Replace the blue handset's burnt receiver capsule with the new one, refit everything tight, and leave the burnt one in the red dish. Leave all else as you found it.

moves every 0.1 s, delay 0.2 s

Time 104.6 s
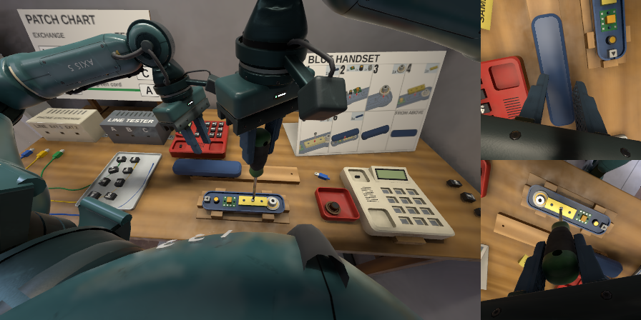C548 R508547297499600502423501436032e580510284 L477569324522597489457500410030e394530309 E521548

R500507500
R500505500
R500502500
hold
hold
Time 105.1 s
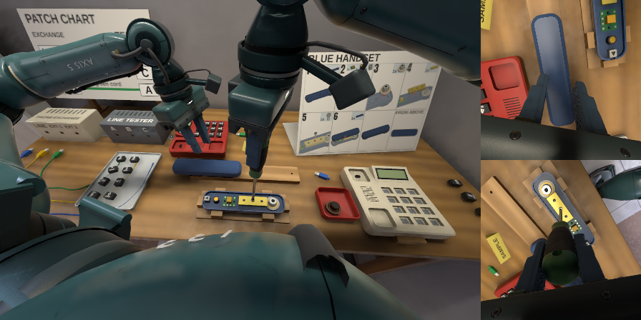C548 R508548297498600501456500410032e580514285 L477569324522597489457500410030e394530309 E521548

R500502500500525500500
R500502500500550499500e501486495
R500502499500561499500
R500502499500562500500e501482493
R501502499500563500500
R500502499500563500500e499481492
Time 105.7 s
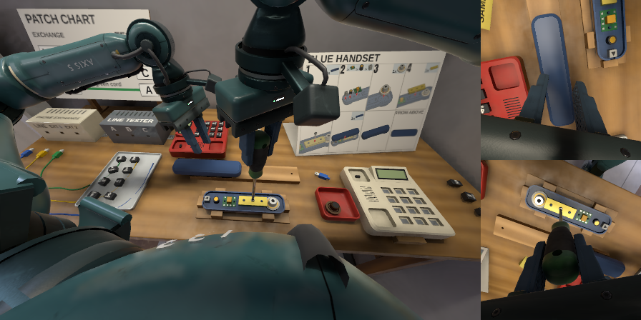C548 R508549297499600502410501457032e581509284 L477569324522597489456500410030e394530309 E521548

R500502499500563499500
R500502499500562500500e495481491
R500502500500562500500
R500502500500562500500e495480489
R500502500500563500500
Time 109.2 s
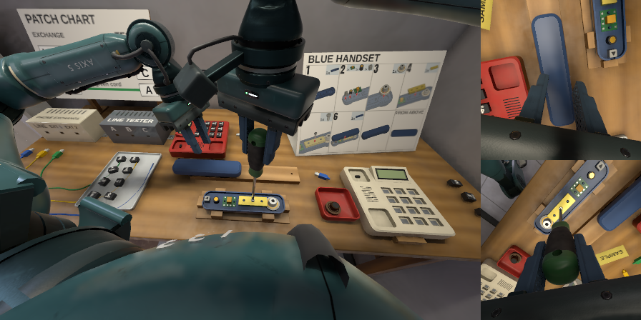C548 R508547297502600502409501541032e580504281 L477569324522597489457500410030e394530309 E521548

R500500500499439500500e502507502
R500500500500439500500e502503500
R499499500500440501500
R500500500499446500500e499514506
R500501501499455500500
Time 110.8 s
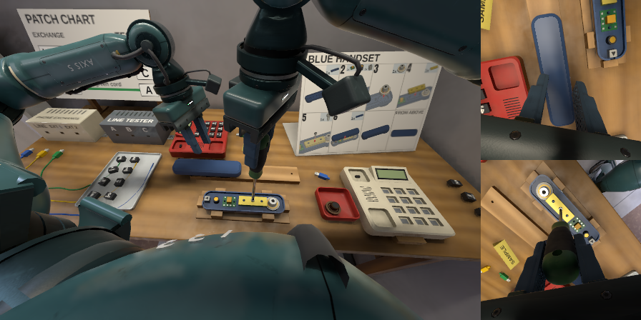C548 R508549297498600502429500430032e581512284 L477569324522597489457500410030e394530309 E521548

R500502499500562499500e499480492
R500502499500563500500
R501502499500563500500e499481491
R500502499500562500500
R500502499500562500500e496481491
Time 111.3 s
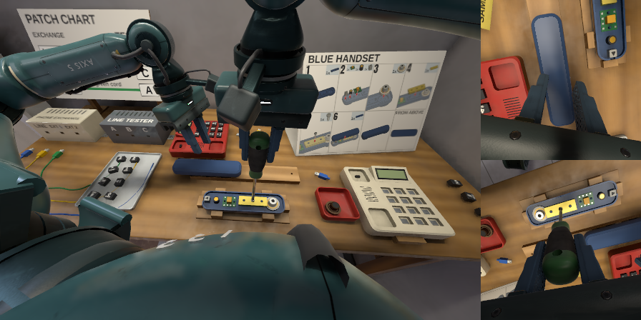C548 R508549297501600503406500533032e580502280 L477569324522597489457500410030e394530309 E521548

R500502500500563500500
R500502500500563500500e495480489
R500502500500562500500
R499502500500562500500e493480487
R499502500500562500500
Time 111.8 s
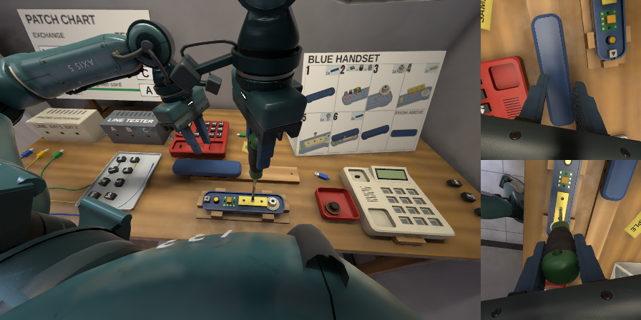C548 R508549297503600500489500599032e578492275 L477569324522597489456500410030e394530309 E521548

R499502500500563500500e491479485
R499502500501563500500
R500502500501562500500e490480484
R500502500501562500500
R500502501500562500500e487480481
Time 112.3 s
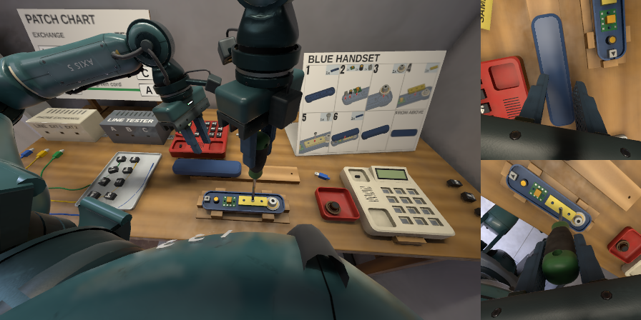C548 R508549297501600498585500553032e574482267 L477569324522597489457500410030e394530309 E521548

R500502501501561500500
R499502500501555499500e495492492
R499501500501546499500e502501501
R500498501500528500500
R501494501500507500500
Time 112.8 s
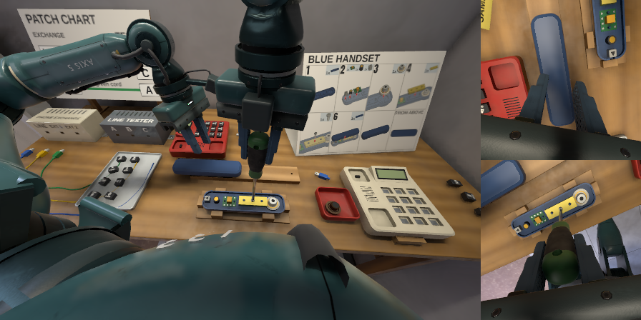C548 R507549297499600498590500457032e570476262 L477569324522597489457500410030e394530309 E521548

R500494500500478500500
R500497500500453500500e510515514
R500500500499441500500
R500500500499439500500e510519518
R500500500499439500500
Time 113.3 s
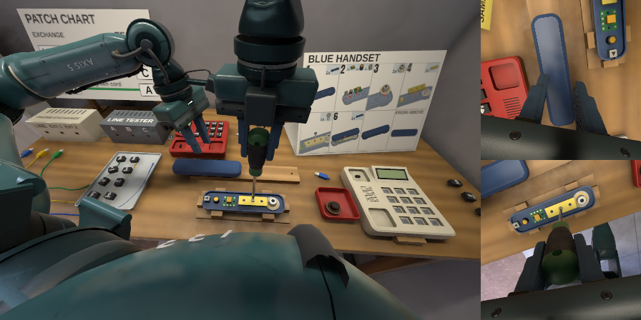C548 R507547297500600497600500503032e574481266 L477569323522597489457500410030e394530309 E521548

R501500500500438500500e507519515
R501500500499439501500
R500500499499439500500e505518512
R500500499500439500500e503515510
R500501499500438500500e503512508
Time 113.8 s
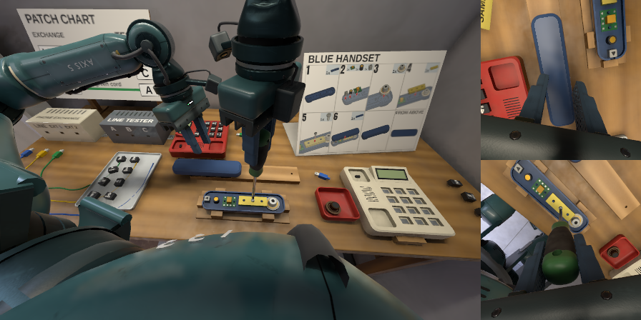C548 R508547297502600498541501591032e578492275 L477569323522597489456500410030e394530309 E521548

R500500500499439500500
R500500500499439500500e503518510
R500500500500439500500
R500500500500438500500e503517508
R500500500499438500500
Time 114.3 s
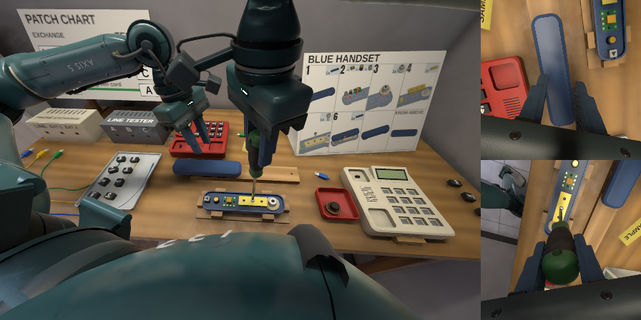C548 R508547297502600501436501577032e579500280 L477569323522597489456500410030e394530309 E521548

R499500501499439500500e501518508
R499501501499439500500
R500500500500439500500e502506502
R500500500500438501500e503503500
R500499500500440501500
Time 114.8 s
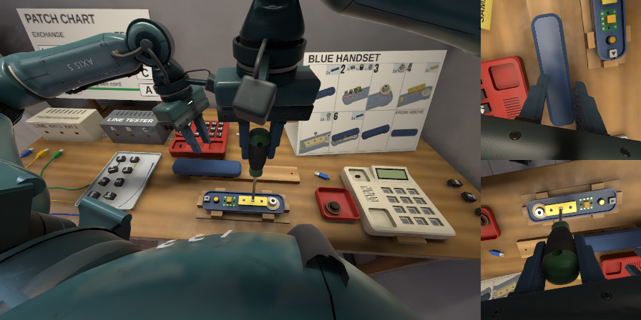C548 R508547297500600502403501475032e580508283 L477569323522597489457500410030e394530309 E521548

R500500500499446500500
R499501500499456500500e498512505
R499504500500474500500
R500507500500490500500
hold
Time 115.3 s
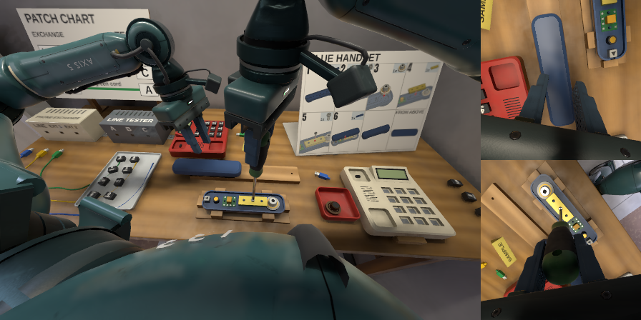C548 R508548297498600501455500411032e580513285 L477569324522597489457500410030e394530309 E521548

hold
R500502500500525500500
R501502500500550500500e502487495
R501502500500561500500
R501502499500563500500e501480492
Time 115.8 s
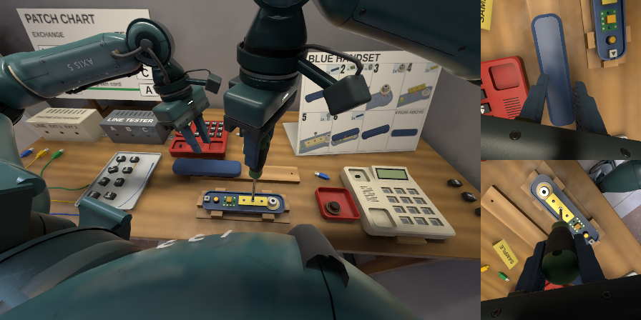C548 R508549297498600502429500430032e581512284 L477569324522597489456500410030e394530309 E521548

R500502499500563499500
R500502499500562499500
R500502499500562500500e497482492
R500502499500563500500
R500502499500563500500e496480490
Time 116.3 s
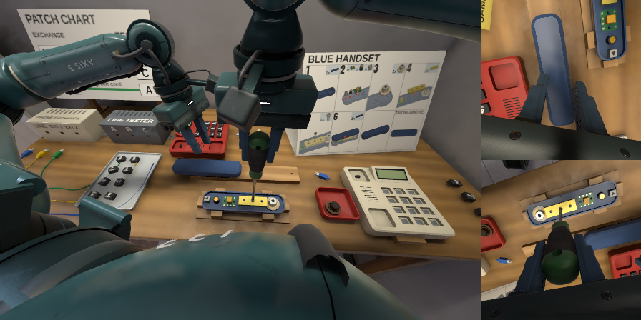C548 R508549297501600503406500533032e580502280 L477569324522597489456500410030e394530309 E521548

R500503500500563500500
R500503500500562500500e495480489
R500502500500562500500
R499502500500562500500e494480488
R499502500500563500500
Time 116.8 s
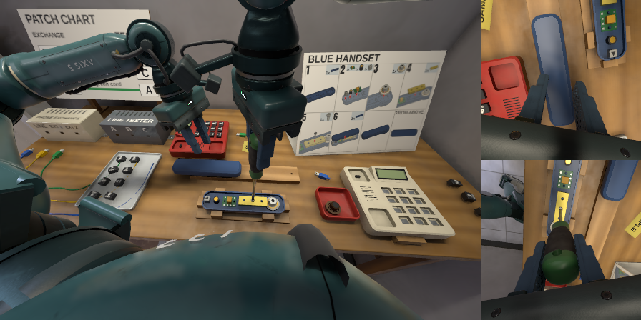C548 R508549297503600500489500599032e578492275 L477569324522597489457500410030e394530309 E521548

R499502500500563500500e492480486
R500502500501562500500
R500502500501562500500e490480483
R500502500501563500500
R500502501501563500500e486479481
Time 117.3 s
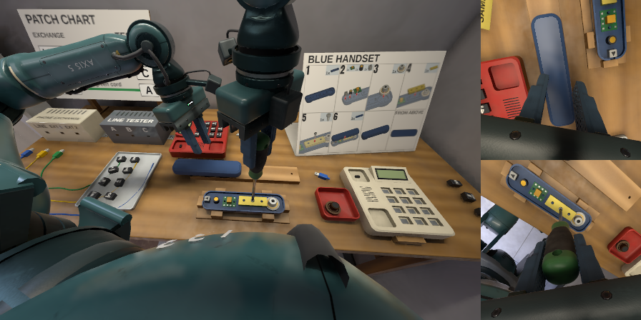C548 R508549297501600497584500554032e574482268 L477569324522597489456500410030e394530309 E521548

R500502501501562500500
R500502501501555499500e494493493
R500502501501545499500e501501500
R500498501500527500500
R500494500500507500500
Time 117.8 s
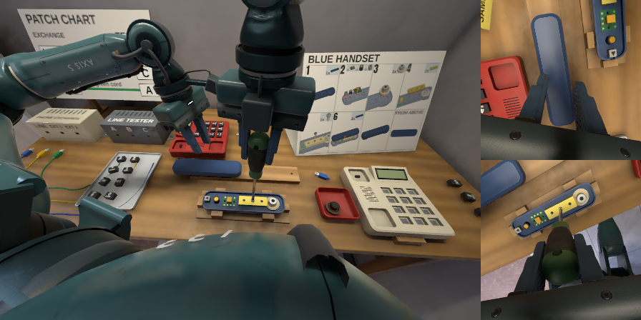C548 R507549297499600497590500457032e571476262 L477569324522597489457500410030e394530309 E521548

R500494500501478500500
R500497500500453500500e510515515
R501500500499441500500
R500500500499439500500e509520518
R500500500500439500500
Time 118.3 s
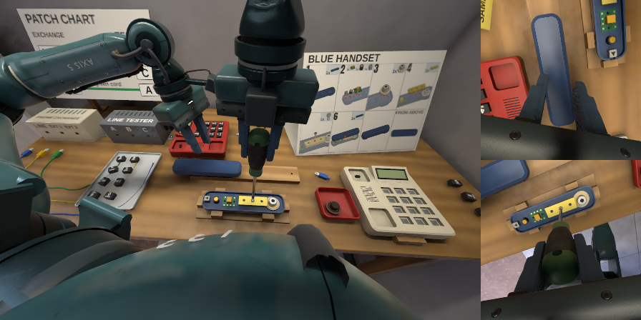C548 R507547297500600497600500504032e574481267 L477569324522597489457500410030e394530309 E521548

R500500500500439500500e506519515
R501500500499439500500
R500500499499439500500e504518513
R500500500500439500500e503516511
R500500500500439500500e502513508
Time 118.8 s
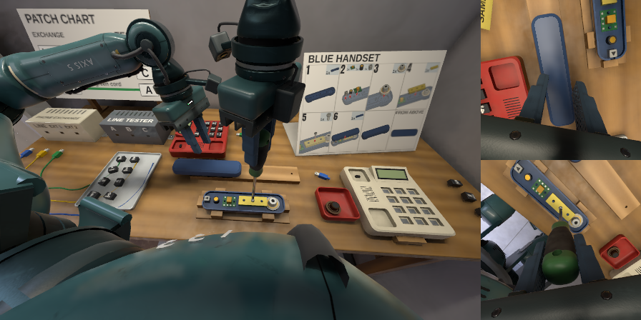C548 R508547297502600498541501591032e578492275 L477569324522597489457500410030e394530309 E521548

R500501500499438500500e503514508
R500501500499439500500
R500500500500439500500
R500500500500438500500e503518509
R500500500500438500500
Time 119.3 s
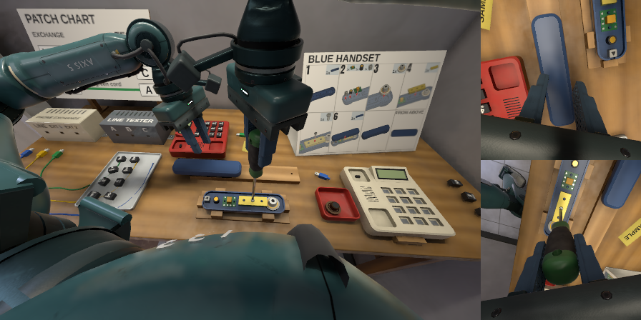C548 R508547297503600501445501583032e579498279 L477569324522597489457500410030e394530309 E521548

R500500500499439500500e502517507
R500500500499439500500
R500500500499439500500e502506502
R499500500500439500500e502503501
R499500500500440501500
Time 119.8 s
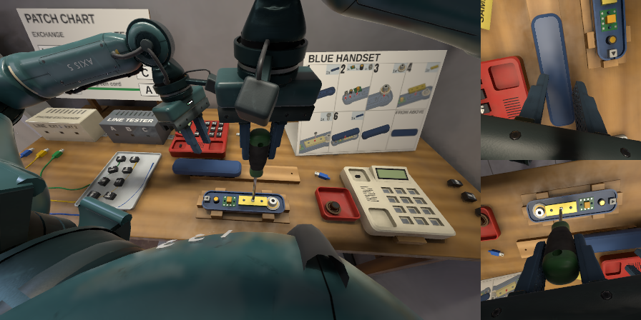C548 R508547297500600502403501475032e580508283 L477569323522597489457500410030e394530309 E521548

R500501501499446501500e500516506
R500501501499455500500
R500503500500473500500
R499506499
R500505500
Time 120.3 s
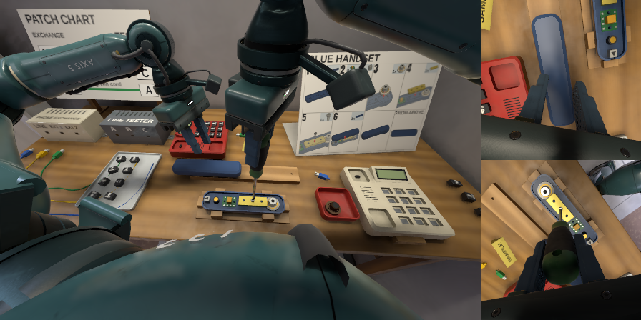C548 R508548297498600501455500410032e580514285 L477569324522597489456500410030e394530309 E521548

hold
hold
R500502500500525500500e501492497
R500502500500550499500
R500502499500561499500e501484494
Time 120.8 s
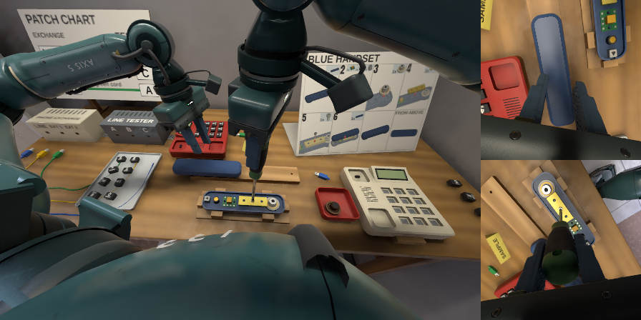C548 R508549297498600501453500411032e580515286 L477569324522597489457500410030e394530309 E521548

R501502499500562500500e501483493
R501502499500562500500
R501502499500563500500e499481492
R500503499500563500500
R500503499500563500500e497480491
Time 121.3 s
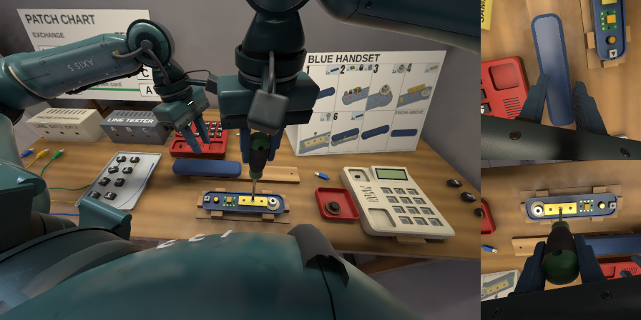C548 R508549297501600503401500511032e581505281 L477569324522597489457500410030e394530309 E521548

R500503500499562500500
R500503500499562500500e495481490
R499503499500562500500
R499503499500562500500e494480488
R499503500500562500500
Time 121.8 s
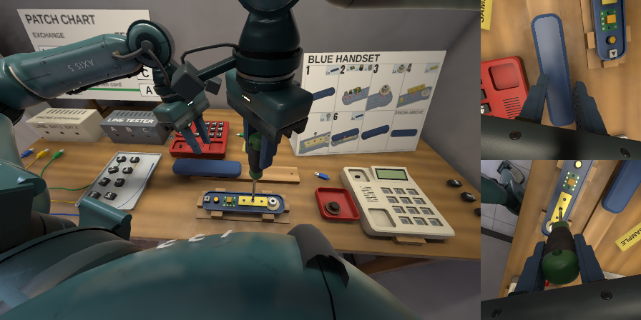C548 R508549297502600501457500590032e579496278 L477569324522597489456500410030e394530309 E521548

R499502500500563500500e493481487
R499502500500562500500
R499502500501562500500e492480485
R500502500501562500500e490478483
R500502500501563500500
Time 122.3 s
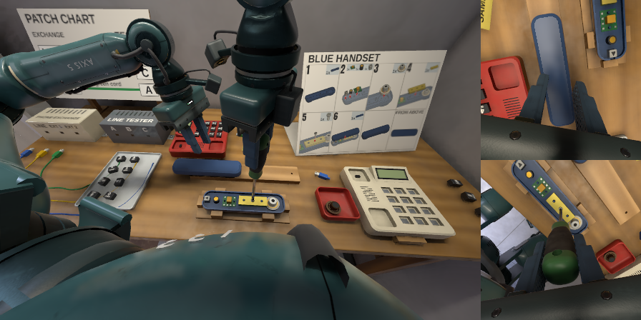C548 R508549297502600498571500571032e575484270 L477569324522597489457500410030e394530309 E521548

R500502501501563500500e488480482
R500502501501561500500
R499502501501555499500e492490490
R499502501501545499500e500499499
R500498501500527500500
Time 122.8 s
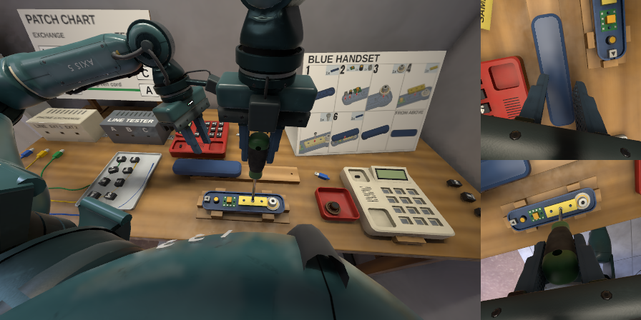C548 R507549297499600497598500479032e571476262 L477569324522597489456500410030e394530310 E521548

R501494501500506500500
R500494500500477500500
R500497500500453500500
R501500500500442500500e511520518
R501500500500439500500
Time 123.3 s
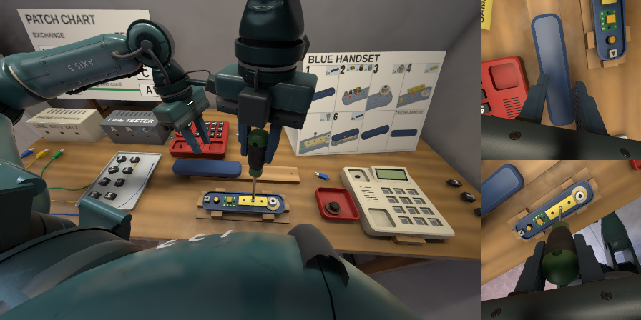C548 R507548297500600497598500481032e573479265 L477569324522597489457500410030e394530309 E521548

R500500499499439500500e507519516
R500500500499439500500
R500500500499438500500e505519514
R500500499499439500500
R500500500500439500500e503517511
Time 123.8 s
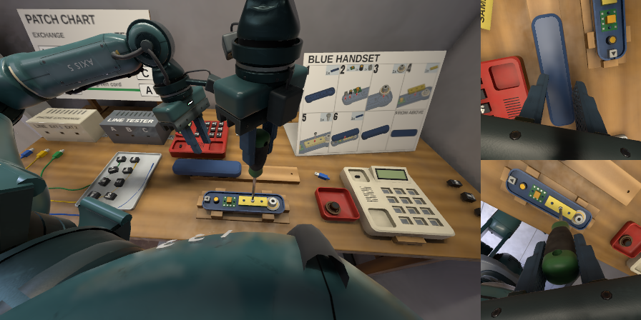C548 R508548297502600498560500580032e577490274 L477569324522597489457500410030e394530309 E521548

R500501500500438500500e503513508
R500500500500439500500e503513507
R500500500499439500500
R500500500499438500500e503518510
R500501500499439500500
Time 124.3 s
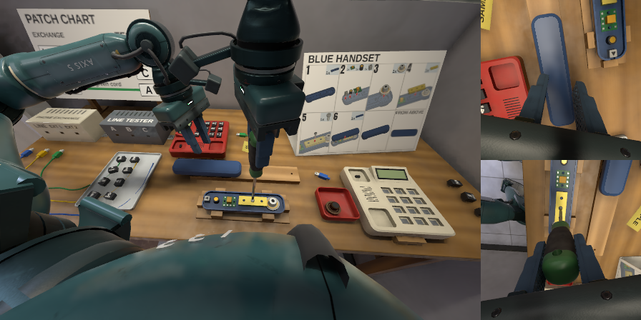C548 R508547297503600501454501589032e579499279 L477569324522597489457500410030e394530309 E521548

R500500500500439500500e502517508
R500500500500439500500
R500500500499439500500e501517507
R500500500499438500500e502507502
R499500501499439500500e502504501
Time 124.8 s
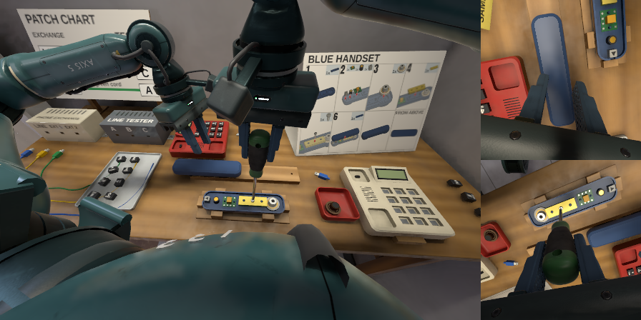C548 R508548297501600502400501497032e580508283 L477569323522597489456500410030e394530309 E521548

R499500501500440501500
R499500500500446501500e500514505
R500501500500455500500
R500504500500473500500
R500507500
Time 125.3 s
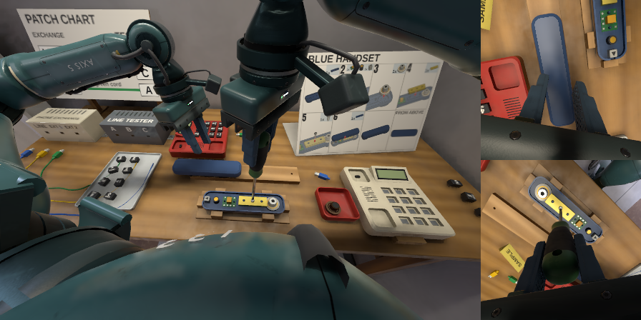C548 R508548297498600502449501414032e580513285 L477569323522597489457500410030e394530309 E521548

R500505500
hold
hold
R500503500500525500500
R500504500500550500500e502486495
R500504499500561500500e502481493
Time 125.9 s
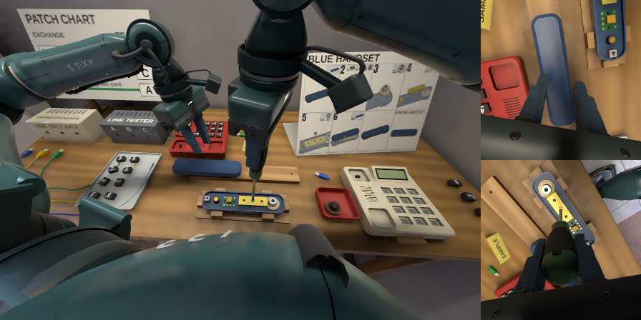C548 R508549297498600501453500411032e580514285 L477569324522597489457500410030e394530309 E521548

R500504499500561500500e501483493
R500504499500554500500e500486494
R500504500499546500500e499488495
R500504500499542500500
R500504499500542500500
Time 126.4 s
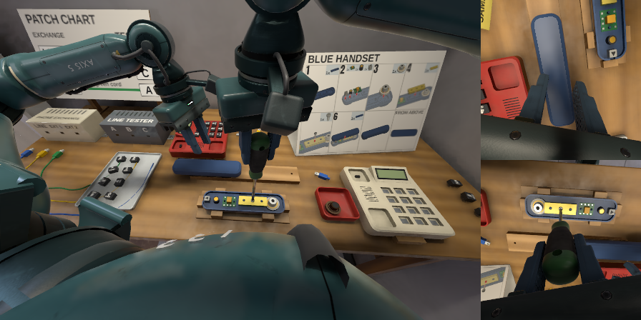C548 R508549297500600503400501492032e581505282 L477569324522597489456500410030e394530309 E521548

R500504499500542500500
R500504499500542500500e498488494
R500504500499541500500e498487493
R500504499499541500500e498488494
R500504499500542500500e498488494
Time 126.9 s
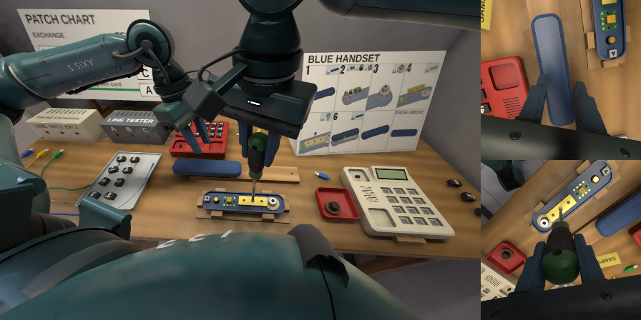C548 R508549297502600502422500562032e579499279 L477569324522597489457500410030e394530309 E521548

R500504499500542500500e497488494
R500504500500541500500e497489493
R500504500500541500500e496489493
R499504500500542500500e496488493
R499504500500541500500e496488493
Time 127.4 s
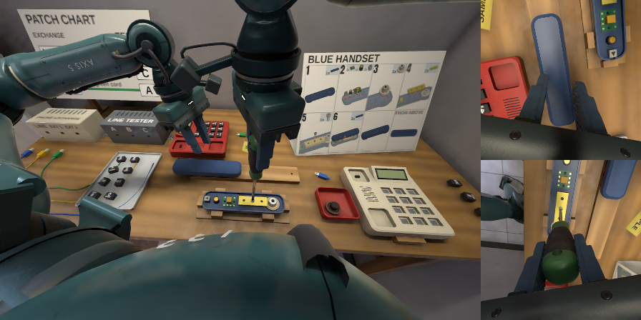C548 R508549297503600500484500599032e578492275 L477569324522597489456500410030e394530309 E521548

R500504500500537500500e496489493
R500504500500532500500e497491493
R500504500500530500500e497492494
R500504500500530500500e497492494
R500504500500530500500e497491494
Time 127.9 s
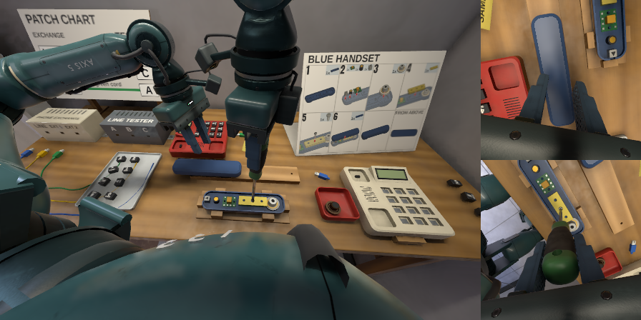C548 R508549297503600498547500588032e576486271 L477569324522597489456500410030e394530309 E521548

R500504500500530500500e496491493
R500504501500530500500e496491493
R500504501500529500500e496492493
R500504500500522500500
R500504500501516500500
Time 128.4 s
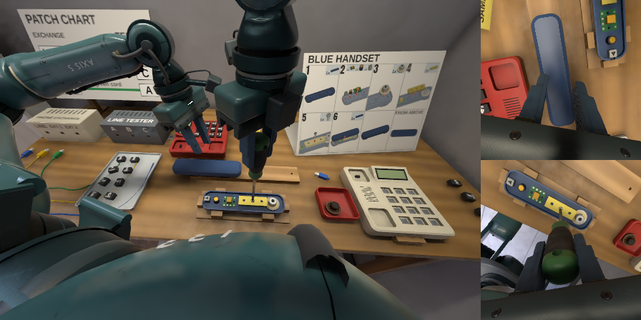C548 R508549297501600497584500553032e574482268 L477569324522597489456500410030e394530310 E521548

R500504500500512500500
R500504501500512500500
R500504501500512500500
R500504500500511500500
R500504500500511500500
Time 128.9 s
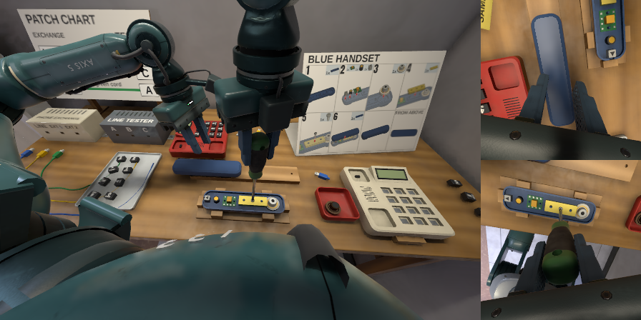C548 R507549297501600497595500532032e573480266 L477569324522597489457500410030e394530309 E521548

R500504500500512500500
R500504501500512500500
R500504501500512500500e496495495
R500504500500512500500
R500504500501511500500
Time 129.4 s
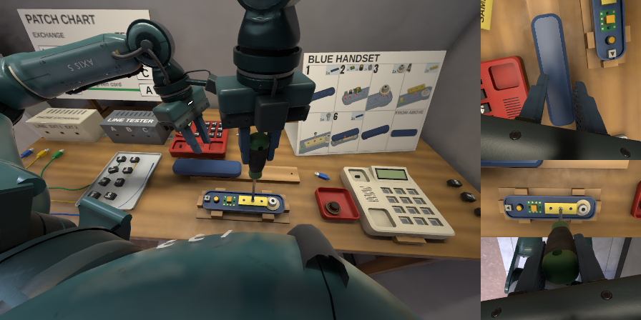C548 R507549297500600497599500515032e572479265 L477569324522597489457500410030e394530310 E521548

R500500501500497500500
hold
hold
hold
hold
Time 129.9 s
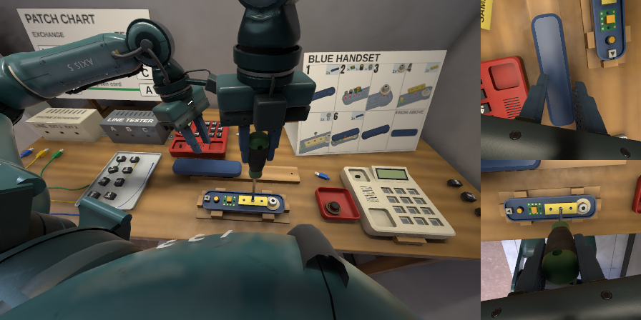C548 R507549297500600496599500513032e572479265 L477569323522597489457500410030e394530309 E521548

R500499500
R500498500
R500496500
R500496500
hold
hold
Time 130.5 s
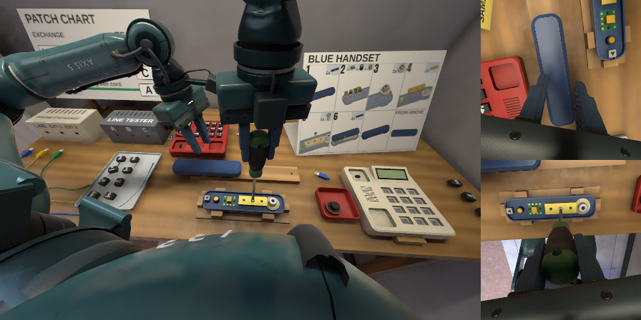C548 R507548297500600497599500512032e572478264 L477569324522597489457500410030e394530309 E521548

hold
hold
R500500500500499500500
R501500500
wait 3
R500490501
